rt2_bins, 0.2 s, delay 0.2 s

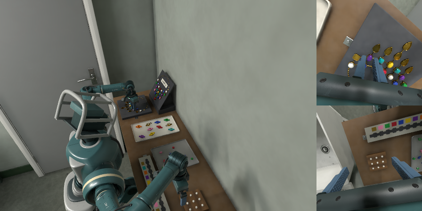R 353 -326 237, 0 0 -100, 0 100 0, 110. L 329 532 49, 1 0 -100, -36 93 -1, 18. Base. Camera 157 -792 1124, 21 75 -63, 95 -31 -5

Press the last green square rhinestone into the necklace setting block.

0 128 128 128 128 128 128 0 136 98 130 128 128 136 204 128 128 128
